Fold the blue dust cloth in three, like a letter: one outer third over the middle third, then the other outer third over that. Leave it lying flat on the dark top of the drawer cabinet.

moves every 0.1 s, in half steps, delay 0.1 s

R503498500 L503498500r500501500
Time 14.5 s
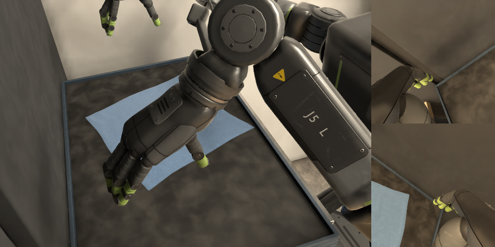C542 R462593443500600500405500470096t515488623i521606624m504606625r487607622l472604602e516596502 L486590327500600500595500530096t515512623i521394624m504394625r487393622l472396602e561589298

R500502497t500506501i500494501m500494500r500494500l500496502 L502502504t500494501i500506501m500506500r500506500l500504502
R494508491500498500500t500511501i500489501m500488500r500488500l500491504 L499510512500498500500t500489501i500511501m500512500r500512500l500509504
R488516486500496500500t500511501i500488501m500488500r500488500 L495518519500496500500t500489501i500512501m500512500r500512500
R485518484500494500500t500512500i500488500m500488500r500488500 L495522524500494500500t500487500i500512500m500512500r500512500
R482520481500492500500t500512500i500489500m500488500r500488500l501495503 L493522525500494500500t500488500i500511500m500512500r500512500l501505503
R480522480500492500500t500512500i500489500m500488500r500488500l501491503 L493524530500492500500t500488500i500511500m500512500r500512500l501509503
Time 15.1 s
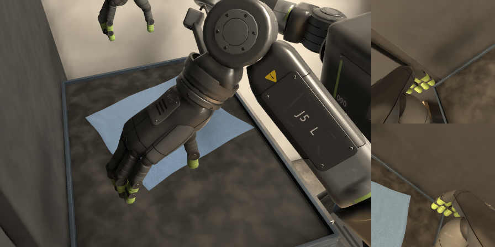C542 R460596441501600500405501468078t515500624i521592626m504593625r488593622l472596606e515598501 L485594330500600500595500532077t515500624i521408626m504407625r488407622l472404606e559591299

R475526476499492502500t500513500i500489500m500488500r500488500l501486503 L491528536500492500500t500487500i500511500m500512500r500512500l501514503
R472528474499492502500t500511500i500488500m500488500r500488500l500484501 L490532540500492500500t500489500i500512500m500512500r500512500l500516501
R469532471502492501500t500510500i500488500m500488500r500488500l500488500 L489534544500490500500t500490500i500512500m500512500r500512500l500512500
R469534469502490501500t500509500i500489500m500489500r500490500l500489500 L488538546500490500500t500491500i500511500m500511500r500510500l500511500
R465538466500488500500t500508500i500494500m500495500r500495500l500495500 L487542550500490500500t500492500i500506500m500505500r500505500l500505500
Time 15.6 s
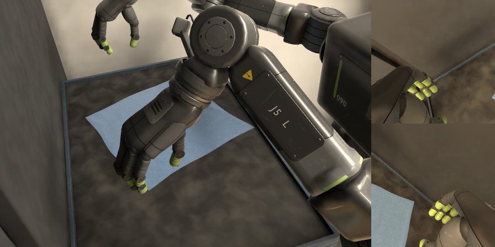C542 R453604435501600500408501461038t515519624i521572626m504573625r488573622l473576609e512601496 L482602340500600500592500539038t515480624i521428626m504428625r488428622l473424609e554594304

R464540465499488502500t500503500i500497500m500496500r500497500l500495500 L486544552500488503500t500497500i500503500m500503500r500503500l500505500e479508527
R463542467499490502500t500503500 L487546553500488503500t500497500m500501500e482496527
R464544465499488502500t500502499i500497499 L487548550500488500500t500496499i500504499m500503499e480500530
R465546466500488500500t501508498i500495499m500497499 L487548550500488500500t500498500i500501500m500501500e476510535
R467544467500488500500t500501500i500500499m500501500 L486548545500488500500e475516536
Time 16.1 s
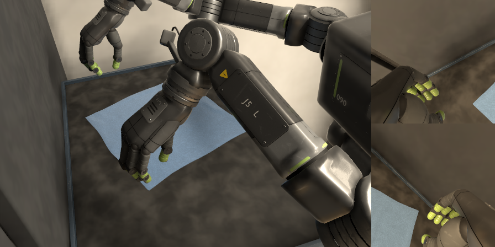C542 R444614428500600500412500453027t515525624i521567625m504567625r488568622l473570609e509605491 L478612352500600500588500547026t515474624i521433625m504432625r488432622l473430609e550595310

R471540473500490503500i500502501m500501500 L489546542500490500500i500498500
R477542475500490503500 L492546537500490500500t500501500e484512528
R481538478499492502500 L493540532502492501500e487502523
R485536481500492500500 L493538525502492501500e491500518
R486534485500494500500 L495536519500492500500
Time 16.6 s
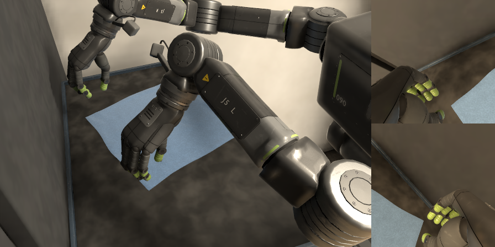C542 R436625421500600500417500445026t515527624i521567626m504567625r488568622l473570609e507610484 L475625363500600500583500555026t515474624i521433625m504433625r488432622l473430609e545598318

R490530487500494500500 L498532516500494500500
R493528490500494500500 L499530514500494500500
R496524492499494502500e500500503 L500528510
R496516495e502494507 L501518506500496500500
R500506500 L502508501
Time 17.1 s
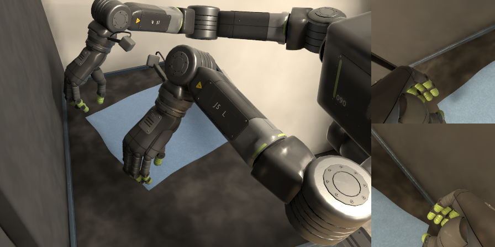C542 R433633419500600500420500440026t515527624i521567626m504567625r488568622l473570609e506611484 L473633366500600500581500559026t515474624i521433625m504433625r488432622l473430609e543601321

hold
hold
L503498500
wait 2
R504496498 L504496498
hold
R505494496
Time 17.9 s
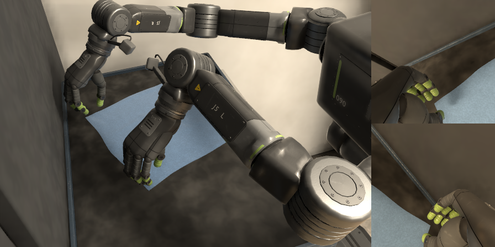C542 R433634419500600499420500440026t515527624i521567626m504567625r488568622l473570609e506611484 L473633367500600500580500560026t515474624i521433625m504433625r488432622l473430609e543601321

hold
R504496498
hold
R503502500 L503502500
R500516500 L501516498
R498530499503500500500 L500530497500500503500
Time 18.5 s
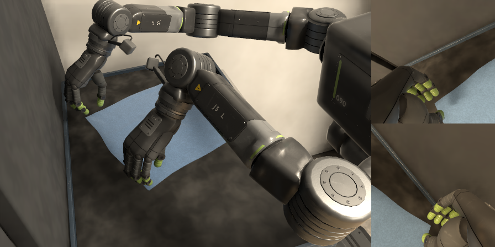C542 R433634418500600499420500440026t515527624i521567626m504567625r488568622l473570609e506611484 L473634367500600500580500560026t515474624i521433625m504433625r488432622l473430609e543602321

R498536499 L500534497
R500530497 L500528497
R503520500 L502520497
R503510500 L504512498
R503508500 L504508498
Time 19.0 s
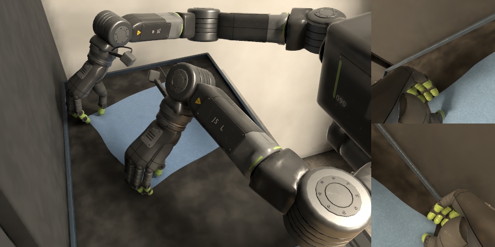C542 R433641418500600500420500440026t515527624i521568626m504567625r488568622l473570609e507614484 L473640366499600500580501560026t515474624i521433625m504433625r488432622l473430609e543605320

Ri500499499
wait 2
R503506500
Rt500499500 Lt499501501
Ri500501500r500499500 L501506498t499502501m500501500r500501500
R504506501t500504500i500497500m500496500r500495500l500495500 L503506500t500497500i500504500m500505500r500505500l500505500
R506506502 L504506501t500496500
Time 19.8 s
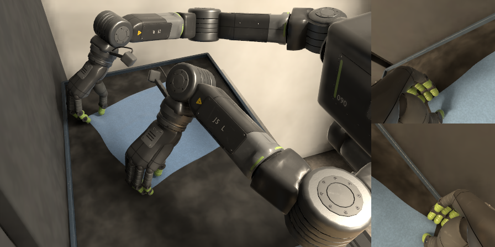C542 R433641418500600500420500440026t515527624i521567625m504567625r488568622l473570609e507614484 L473640366499600500580500560025t515473624i521433625m504433625r488433622l473430609e543606320

R509506504m500496500r500495500l500495500 L508506503i500504500m500505500r500505500l500505500
R509508504t500504500i500496500m500496500r500495500l500495500 L510506503t500496500i500504500m500505500r500505500l500505500
R510508507m500496500r500495500l500495500 L510506503t500497500i500504500m500505500r500505500l500505500
R510506507t500502501i500496501m500496501r500495500l500495500 L512506504t500497500i500504500m500505500r500505500l500505500
R511508506t500502501i500496501m500496501r500494500l500495500 L511506506t500498501i500504500m500505500r500505500l500505500
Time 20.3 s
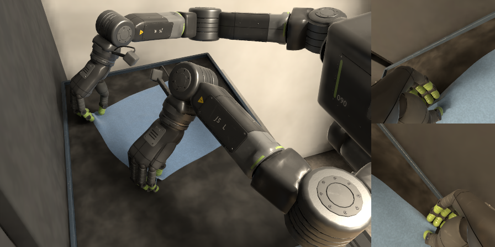C542 R434641419500600500420500440013t515533624i521562625m504560625r488559622l472561609e507614487 L474641367499600500580501560011t515466624i521439625m504442625r488441622l472439609e543606320

R511508506t500502501i500495500m500496501r500495500l500495500 L511506506t500498501i500504500m500505500r500505500l500505500
R512510507t500505500i500491499m500495500r500494500l500495500 L509506504t500498501i500505500m500505500r500505500l500505500
Rt500506500i500490499m500494500r500494500l500495500 L508506503t500498501i500505500m500505500r500505500l500505500
R506508505t500505500i500492499m500495500r500494500l500495500 L506506502t500498501i500505500m500505500r500505500l500505500
Rt500505500i500493499m500495500r500495500l500495500 Lt500497501i500506500m500506500r500506500l500506500
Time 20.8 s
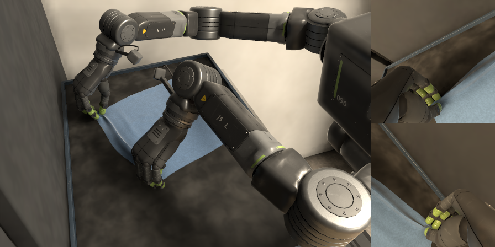C542 R436640420499600500420499440001t515539625i521556626m504553626r487551622l472554609e508615488 L476640368499600500580501560000t515460624i521445626m504448626r487448622l472446609e543606320

Rt500506499i500492498m500494499l500496500 Lt499495500i500506499
Rt500505499i500493498 Lt499493499i500508498
R503510502t502517494i499489496m500495497 Lt500489496i499508497m500505497
Rt504531486i498483492m501492495 Lt502475489i498515494m501509495
Rt506540479i497478490m501490494 Lt504463481i497522490m501512493
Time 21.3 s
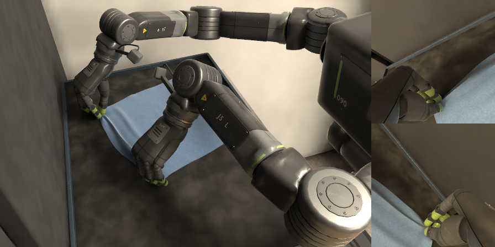C542 R436640420500600500420500440000t514539625i522552626m504550626r487547622l472549609e508614488 L476640368498600500580501560000t516460626i522447627m504450627r487453622l472451609e543606320

Rt505538479 Lt505461479i497524489m502512493
Rt505532481
Rt506528483 L503508500
R504502501 L504504501
R509488504 L509490504501500496500e500480503
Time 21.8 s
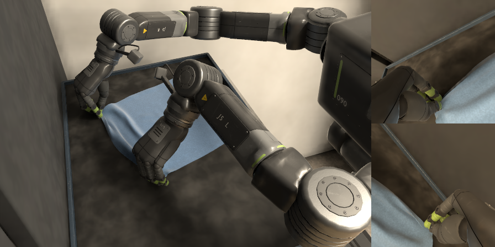C542 R436641421500600500420500440000t513550622i522550625m503546623r487547622l472549609e508615488 L476640369499600500580501560000t516458625i523447627m502453625r488453622l472451609e543606320

R514472511 L516474509e502458504
R524460518i497480490 L524460515m503510495e504444505
R530458520500498500500 L531460519e506450502
R525472514 L524472511e502470504
Le502488501
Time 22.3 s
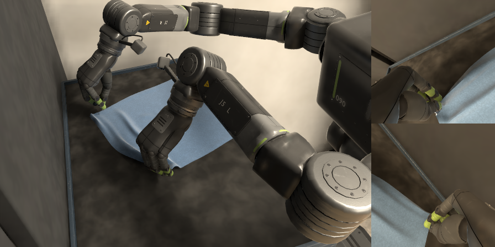C542 R439635424500600501420500440000t513550622i522549625m503546623r487547622l472549609e509612492 L479635371501600500580499560000t516458625i523446627m502453625r488453622l472451609e543597321

hold
Rt503506497i498494497m501501500r500504500l500504500
hold
Rt503506498
Rt502510495i499490496m500499500
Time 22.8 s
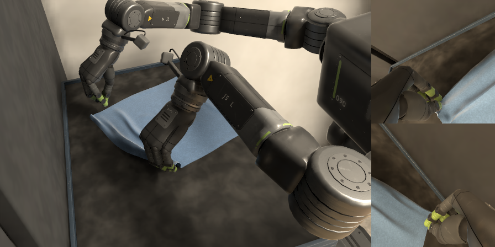C542 R440634424501600501420501440000t514549622i522552626m504547623r487549622l472552609e510612493 L480634372501600500580499560000t516458625i523446627m502453625r488453622l472451609e544596321

Rt501504498i500493498m499501501
Rt500496500i500497499m499503502
R510492503i500498500 L509492504e499492504
R531476519499502502500 L525478519e505464506
R552468534t499497500m499504502 L545472534499500502500e510438513
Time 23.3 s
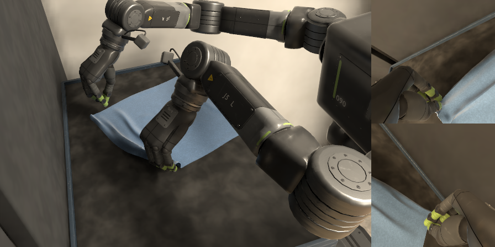C542 R441634425501600501420501440000t514547621i523553626m504547624r487551622l472553609e510612495 L481633372501600500580499560000t516458625i523446627m502453625r488453622l472451609e544593321

R563476543 L557480541e509444514
R563496543t499497500 L559496542e506458515
R555520537 L552518534e502478514
R543526530i500499500 L539526527e499486514
R533540520t500498501m499504503 L531542519
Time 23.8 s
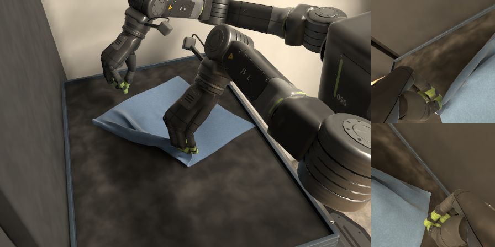C542 R455632435499600500420499440000t514546621i523552626m503547624r487551622l472553609e519613508 L493632382500600500580501560000t516458625i523446627m502453625r488453622l472451609e546584324

R522538511t500498500 L520538513
R512522504m499502501 L511522506
hold
L504498498
hold
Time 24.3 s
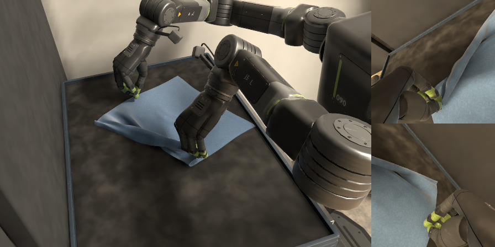C542 R458638437500600500420500440000t513544621i523550626m502551626r487551622l472553609e522615512 L497638384500600500580500560000t516458625i523446627m502453625r488453622l472451609e545586325

hold
Rm501499499
R498492496t502499501i500502501m501500500r500501500l500501500 L500492497
R490476493t501492502i501507502m501506501r500504500l499506500 L494476491
R481460485t501483502i502515502m500512501r500516501l500514500 L486462485502500501500
R469456474t501480502i501518501m500518501r500514500l500515500 L475458476
R459462464i499514500m501514500r500510499l501511500 L467468470
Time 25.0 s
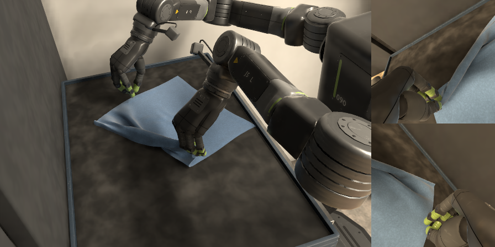C542 R455633436500600500420500440011t514533623i524559628m503559627r487560623l471562610e518613507 L495634383500600500580500560000t516458625i523446627m502453625r488453622l472451609e546584324

R447470457t500493500i498508498m501508499r500507499l501507500 L457478465
R441478452t500498500i498503498 L452490461
R437488450 L450502460e502506491
R441496452i499500499 L453516459
R447506457t500501501 L457526465
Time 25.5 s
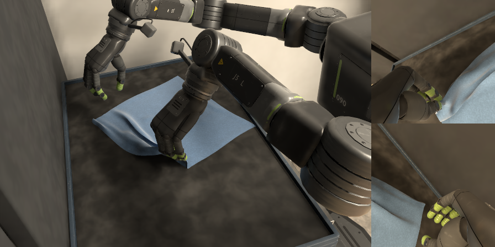C542 R441629425501600500420501440032t515523624i522570626m504570626r487570622l473572610e509609491 L483631374500600500580499560000t516458625i523446627m502453625r488453622l472451609e546585321

R457518465 L465536471
R469528474 L474538478
R482530484 L485534484
Ri500499500 L493520492
hold
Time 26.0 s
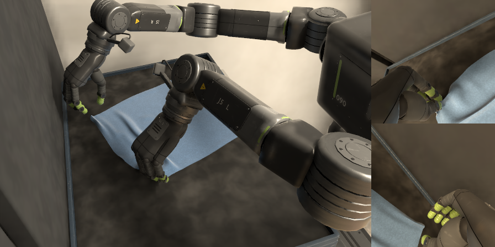C542 R433634419500600500420500440031t515524624i521570626m504570626r487570622l473572610e506610483 L476639369500600500580499560000t516458625i523446627m502453625r488453622l472451609e545590320

hold
R503498500
hold
hold
R508502499
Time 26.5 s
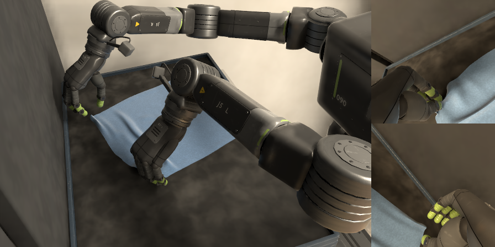C542 R432635419500600500420500440031t515524624i521569626m504570626r487570622l473572610e506611483 L475640368500600500580500560000t516458625i523446627m502453625r488453622l472451609e545590320

R524516498
R531528499
R527532498
R516526499
R507516498
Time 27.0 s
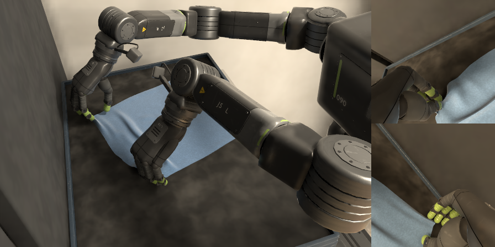C542 R437640418500600500420500440031t515524624i521569626m504570626r487570622l473572610e508614488 L475640368500600500580500560000t516458625i523446627m502453625r488453622l472451609e545590320

R504510498
hold
R503510500t501500500i500501500
Rm501500500
Ri499501500
Rt501501500i499498500m500498500r500498500l500499500
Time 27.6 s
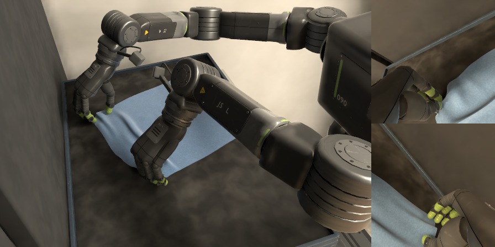C542 R437641418499600500420499440030t514524624i521569625m504569625r487570622l473572610e508615488 L476640368500600500580500560000t516458625i523446627m502453625r488453622l472451609e545590320

R504508501t501505500i500495500m500495500r500495500l500495500
R508508503r500495500
R511508506i500495500m500495500r500495500l500495500
R512508507t501504500i500495500m500495500r500495500l500494500
R512508507t500503500i500495500m500495500r500495500l500494500
R512508507t500503500i500495500m500495500r500495500l500494500
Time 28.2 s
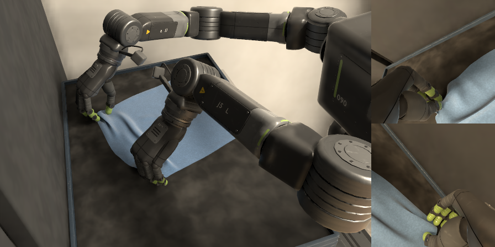C542 R438641419499600499420499440017t515531624i521562625m504562625r487562622l472564610e509615490 L475640368500600500580500560000t516458625i523446627m502453625r488453622l472451609e545590320

R512508507t500503500i500495500m500495500r500495500l500494500
R512508507i500495500m500495500r500495500l500494500
R511508506t500503501i500495500m500495500r500495500l500494500
R508508506i500495500m500495500r500494500l500494500
Rt500503500i500495500m500495500r500494500l500494500
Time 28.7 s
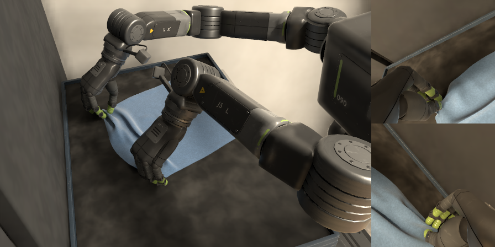C542 R440641420499600499420499440005t515535624i521555625m504555625r487556622l472556610e509615492 L475640368500600500580500560000t516458625i523446627m502453625r488453622l472451609e545590320

Rt500504500i500495500m500495500r500494500l500495499
Rt500504500i500495499m500495500r500495500
Rt500505500i500495499m500495500
Rt500504499m500498499
Rt501519493i499487495m500494497
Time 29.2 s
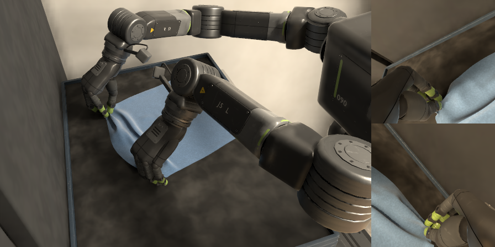C542 R440640421499600499420499440000t515538625i521552626m504550626r487547622l472549609e510615492 L476640368500600500580500560000t516458625i523446627m502453625r488453622l472451609e545590320

Rt503533485i498481492m501491495
R506504502t505538480i497478489m501489494 L506492499
R508488506502500497500 L512480501
R513472510t505537480m501489494 L519466505
R519458515 L527460511
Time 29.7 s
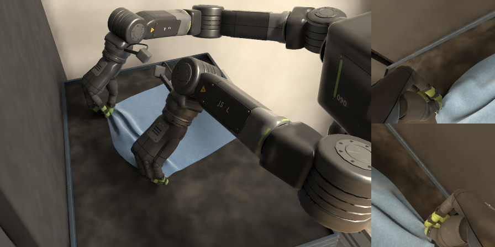C542 R441640421500600500420500440000t515540625i521550626m504549626r487547622l472549609e510615492 L476639368500600500580500560000t516458625i523446627m502453625r488453622l472451609e545590320

R524458515 L529462515e505472506
Ri497477489 L520478510498500499500e504482505
R509488504 L509490504
R502500501t506535481
Rm503489495
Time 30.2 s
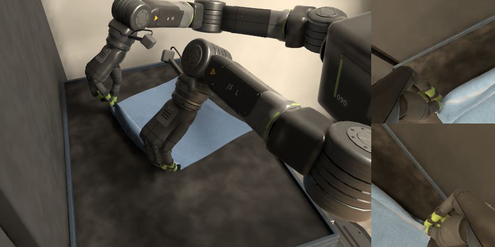C542 R444634424501600500420501440000t514542624i522550626m502548625r487547622l472549609e511612494 L481632371500600500580500560000t516458625i523446627m502453625r488453622l472451609e547585321

hold
Rm503488494
hold
hold
Rt505536481
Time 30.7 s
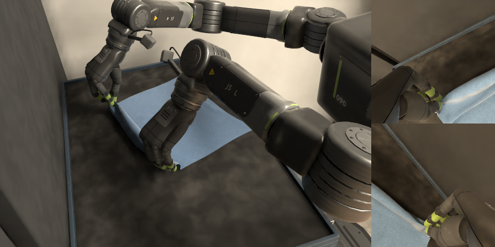C542 R444634424501600501420501440000t514542624i522550625m502548626r487547622l472549609e511612495 L481632371500600500580500560000t516458625i523446627m502453625r488453622l472451609e547585321

hold
L504498498
hold
R503496500 L506498499
R516484509 L520490510
R530472523499500502500 L539482525500500503500
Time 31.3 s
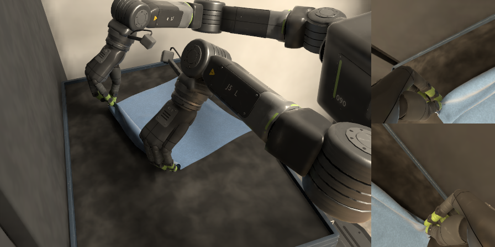C542 R444634424501600501420501440000t514543624i522551626m502548626r487547622l472549609e511612495 L481632371501600500580500560000t516458625i523446627m502453625r488453622l472451609e547585320

R543472533 L553484535
R547486538 L559492542
R545506534 L554508538
R537522531 L549522532e494500515
R529534522 L537536523
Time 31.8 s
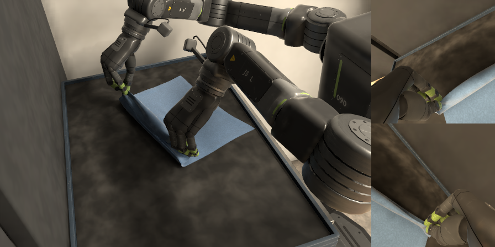C542 R454632433500600500420500440000t514543624i522551626m502548626r487547622l472549609e517613506 L494632380499600500580501560000t516458625i523446627m502453625r488453622l472451609e546584322

R521540516 L526540515
R512532507 L515532506
hold
hold
hold
